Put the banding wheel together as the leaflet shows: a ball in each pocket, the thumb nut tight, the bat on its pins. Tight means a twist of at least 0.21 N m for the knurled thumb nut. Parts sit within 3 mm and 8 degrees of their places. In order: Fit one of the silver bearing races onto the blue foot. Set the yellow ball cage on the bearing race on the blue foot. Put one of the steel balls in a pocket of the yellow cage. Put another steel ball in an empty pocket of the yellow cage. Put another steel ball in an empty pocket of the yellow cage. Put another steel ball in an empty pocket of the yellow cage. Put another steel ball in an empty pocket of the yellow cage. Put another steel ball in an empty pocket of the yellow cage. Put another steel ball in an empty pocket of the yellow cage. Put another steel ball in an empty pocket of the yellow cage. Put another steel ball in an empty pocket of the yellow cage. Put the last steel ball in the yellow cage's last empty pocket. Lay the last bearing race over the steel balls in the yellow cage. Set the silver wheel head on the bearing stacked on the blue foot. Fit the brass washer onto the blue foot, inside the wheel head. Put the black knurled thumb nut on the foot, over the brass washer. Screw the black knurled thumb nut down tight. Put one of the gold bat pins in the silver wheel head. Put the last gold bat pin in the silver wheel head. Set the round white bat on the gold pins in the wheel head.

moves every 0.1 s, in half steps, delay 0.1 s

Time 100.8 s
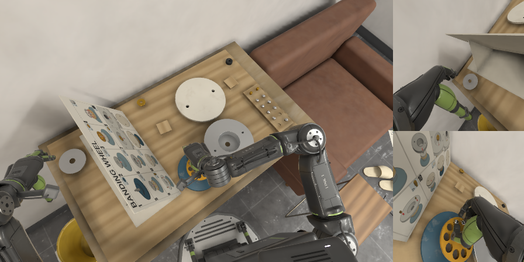C566 R514709306500600500454500589011t518529606i518565608m506544573r490540564l479539558e599660311 L412674283500600500521500402096t515512623i521394624m504394625r487393622l472396602e436673205

R519416510500498500500i499501500r500500502
R555448535500488500500l500500501
R591498563500476500500i500501500e612522527
R607522578500472500500
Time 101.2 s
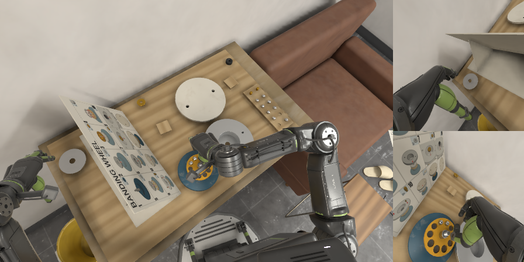C566 R525699314500600500446500584011t518529606i517566608m506543574r490540566l479539560e613658313 L412674282500600500521500402096t515512623i521394624m504394625r487393622l472396602e436673205

R609524577500472500500
R606524574500472500500
R606522574500472500500
R606522574500472498500e608542476
